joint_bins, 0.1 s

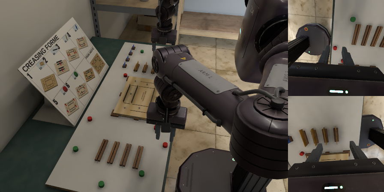R joints 113 48 -125 116 -68 6 65, 420 -217 120, -1 0 -100, -100 0 1, 75. L joints 117 72 -124 134 -79 0 59, 334 277 137, 0 0 -100, 100 0 0, 32. Torso joints 779. Base. Camera 295 738 733, 16 -72 -68, -98 -22 0

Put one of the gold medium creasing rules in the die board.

124 128 127 127 131 124 127 95 128 128 128 128 128 128 128 75 128 128 128 128
